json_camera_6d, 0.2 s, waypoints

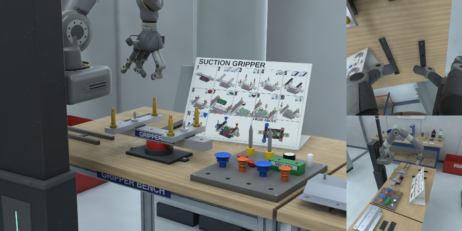R -91 -141 2142, -3 97 24, -62 -21 76, 42, tips 0 -34 158, 30 124 158, 0 32 160, -30 125 157. Base. Camera 555, -1 -97 -24
{"arm": {"position": [-0.091, -0.141, 2.142], "rotation": [-0.788, 0.128, -0.602, -0.615, -0.206, 0.761], "gripper": 0.042, "thumb": [0.000, -0.034, 0.158], "index": [0.030, 0.124, 0.158], "middle": [0.000, 0.032, 0.160], "ring": [-0.030, 0.125, 0.157]}, "base": [0.000, 0.000, 0.000]}

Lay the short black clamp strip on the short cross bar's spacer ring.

{"arm": {"position": [-0.114, -0.134, 2.196], "rotation": [-0.731, 0.156, -0.665, -0.682, -0.206, 0.701], "gripper": 0.043, "thumb": [0.000, -0.034, 0.158], "index": [0.030, 0.125, 0.157], "middle": [0.000, 0.032, 0.160], "ring": [-0.030, 0.125, 0.157]}, "base": [0.000, 0.000, 0.000]}
